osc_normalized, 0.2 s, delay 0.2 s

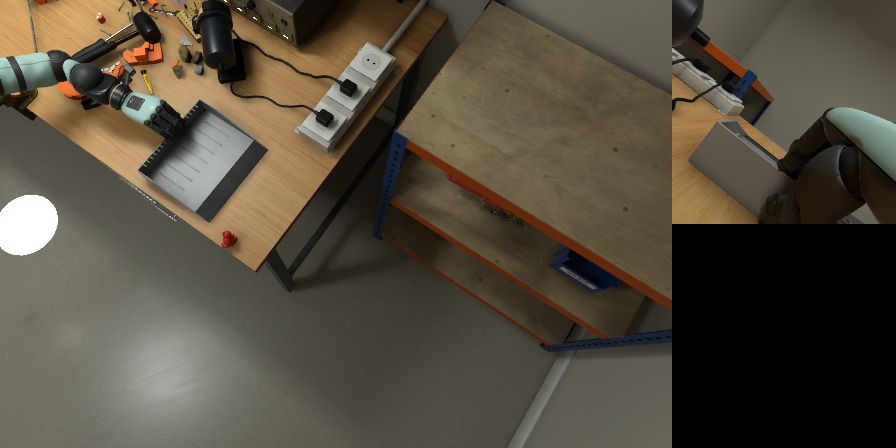R 520 86 35, 56 -24 -79, 73 -31 61, 3, tips 15 34 124, 21 54 126, 5 51 124, -11 49 122, -30 56 109. Base. Camera 964 -493 1147, -3 29 -96, 100 4 -2

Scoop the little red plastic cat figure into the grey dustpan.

[-0.013, -0.014, 0.113, -0.043, -0.061, 0.014, 1.00, 0.000, 0.000, 0.000, -0.001, 0.006, 0.000, 0.000, -0.007, -0.003, 0.000, 0.000, 0.000, 0.000, 0.000, 0.000, 0.000, 0.000, 0.000]
